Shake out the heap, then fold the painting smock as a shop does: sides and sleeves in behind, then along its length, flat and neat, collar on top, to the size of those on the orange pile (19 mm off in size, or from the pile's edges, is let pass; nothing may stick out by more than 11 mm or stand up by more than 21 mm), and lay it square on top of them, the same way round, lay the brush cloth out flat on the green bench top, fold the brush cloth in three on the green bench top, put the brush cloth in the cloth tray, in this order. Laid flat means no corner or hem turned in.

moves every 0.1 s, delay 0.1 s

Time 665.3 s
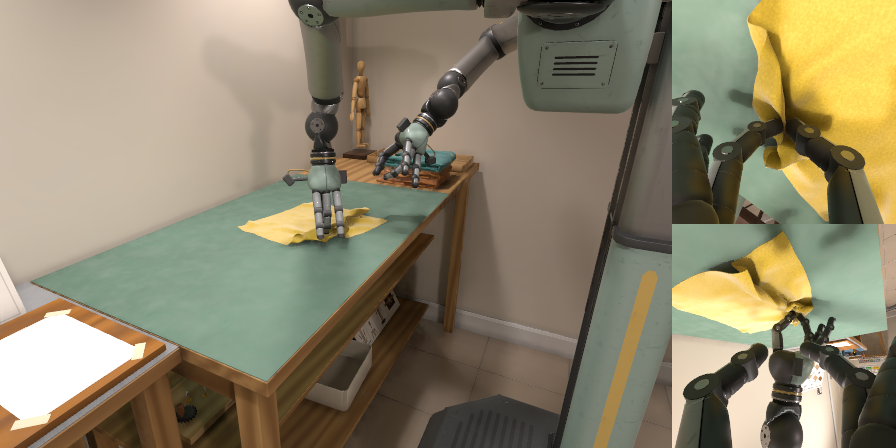C521 R530564503434567466545500411030t500475645i523602630m500523646r477601630e621486584 L494590477503598480485521597000t500510646i523419644m500493647r477419643e495473434

L502500496t500519500m500479500r500485490
L501499496t500519501i500489491m500478502r500490493
L501499496t500510500m500490501r500494495
L501499496t500503500
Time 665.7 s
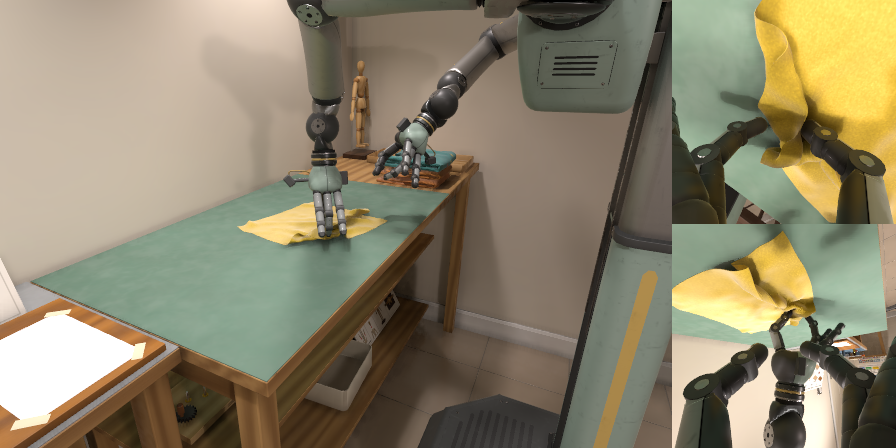C521 R530564503434567466545500411030t500475645i523602630m500523646r477601630e621486584 L494590476503598480485521597035t500527645i523401632m500474646r477401632e494473433

L501500496m500501500r500497498
L501500496
L501499496
L501499496
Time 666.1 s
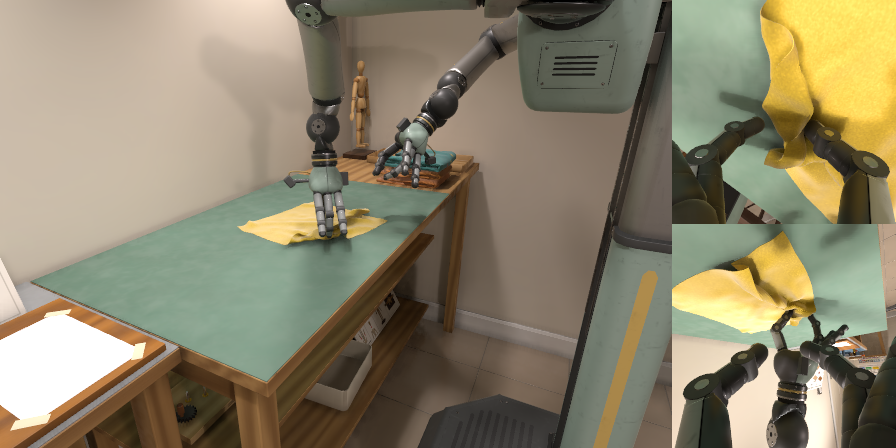C521 R530564503434567466545500411030t500475645i523602630m500523646r477601630e621486584 L495590475503598480485521597037t500528645i523398629m500474646r477397629e494473432

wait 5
L500499499
hold
hold
hold
R501498502500506498500t500498500m500502500 L501495499501500500500
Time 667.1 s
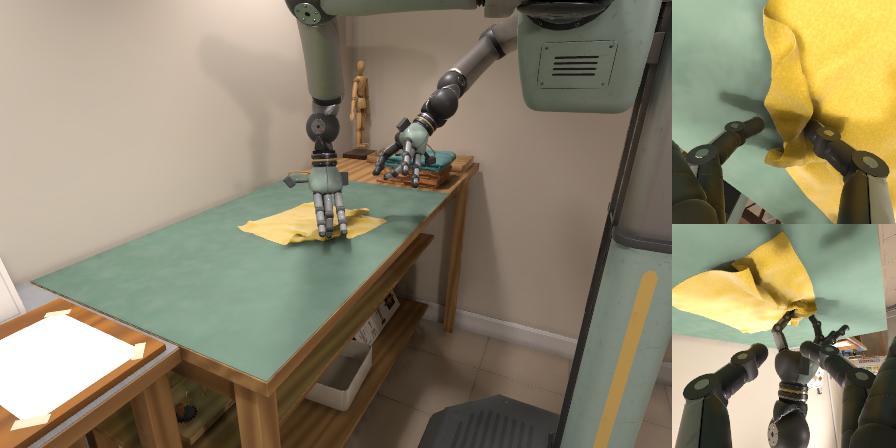C521 R530564503434567466545500411030t500475645i523602630m500523646r477601630e621486584 L495590474503598480485521597036t500528645i523398629m500474646r477397629e494473431

R503497505501513495500t500497500m500503500 L501490499502500500500
R504496505501515494500 L500488499502500500500
R503495504501515494500e480491498 L500488498502499500500
R503496505501515494500 L501488498502500500500
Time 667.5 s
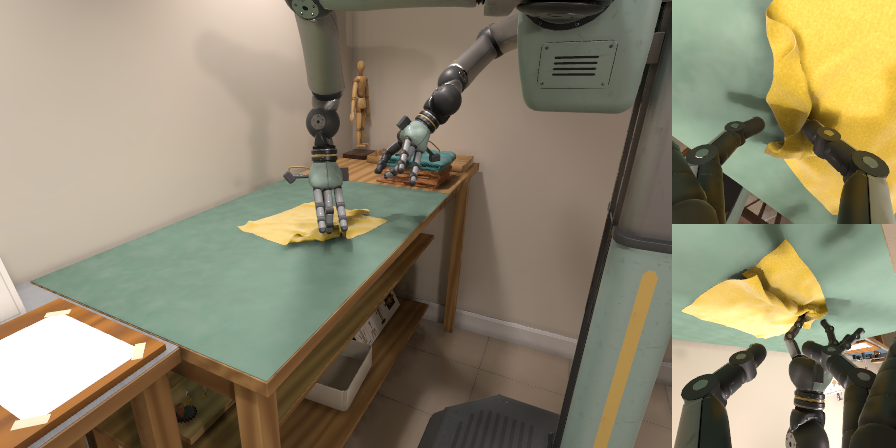C521 R531563505433571477531498405035t500473645i523602630m500525647r477601630e618485584 L495587474503598482485519597036t500528645i523398629m500474646r477397629e493470429

R503497505501515494500 L500488498503500501500
R503497506501515494500e464485492 L500488498
R503496506501515494500 L500487500502501500500
R504496508499515494500 L498483503504508501500
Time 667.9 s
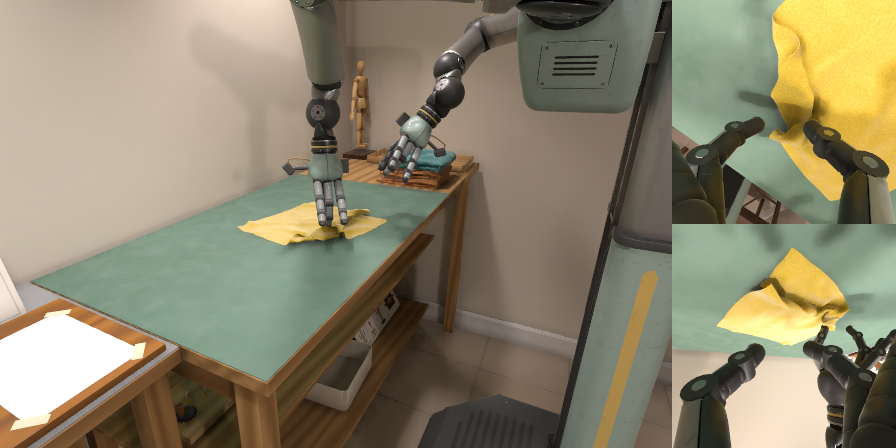C521 R532562508436576490511497401036t500473645i523602630m500526647r477601630e606480582 L494582474502599485484515598036t500528645i523398629m500474646r477397629e492467425

R505496510497514493500 L495479507505514503500
R507497511496514493500 L493477510505517503500
R507497512496514493500 L493477512505517503500
R507497511496514493500 L493477512505517503500
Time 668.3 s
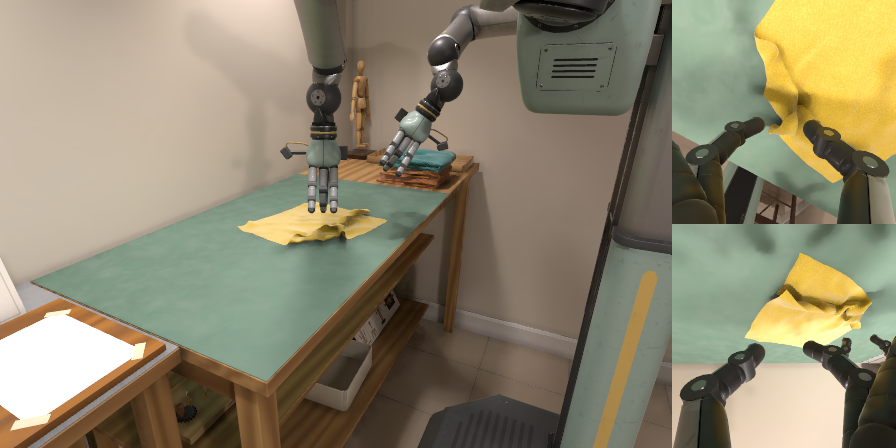C521 R534561512442582501489494401036t500472645i523602630m500526647r477601630e597473579 L493575476498600490498510600036t500528645i523398629m500474646r477397629e492460422

R507497511496514493500 L493477510505517503500
R506497511496514493500 L492477510505517503500
R506497510496513493500e495487497 L492477510505517503500
R506496509496513493500 L493478510505517502500
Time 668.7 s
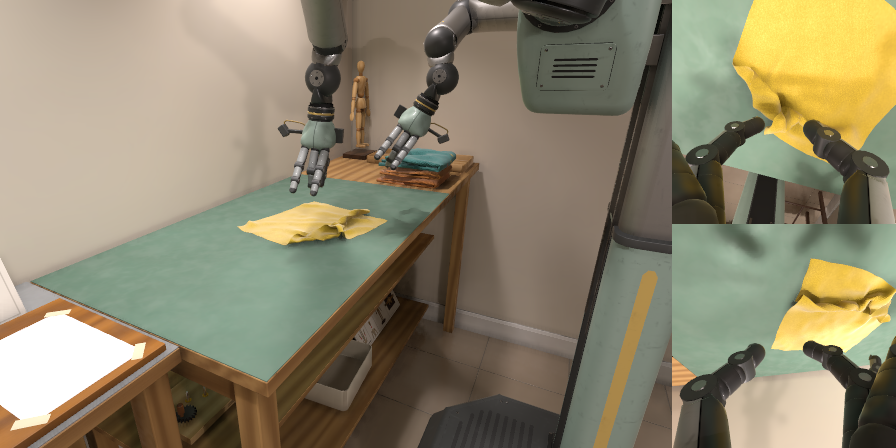C521 R537560518453588507465489407036t500472645i523602630m500526647r477601630e594468578 L488563483491600501528502596036t500528645i523398629m500474646r477397629e492452419

R506496508497512493500 L493480509505516502500
R504498505498508496500 L495487505504510502500
hold
L501499499500500500500
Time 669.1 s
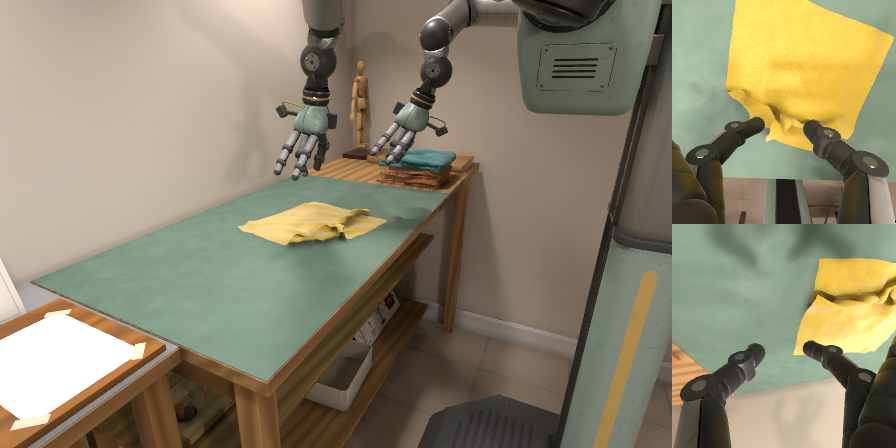C521 R539559522462592510449488415036t500472645i523602630m500526647r477601630e594464577 L485556487489599510548497588036t500528645i523398629m500474646r477397629e493447415

hold
hold
hold
R495509488499496497500 L503510490498494499500e499504503
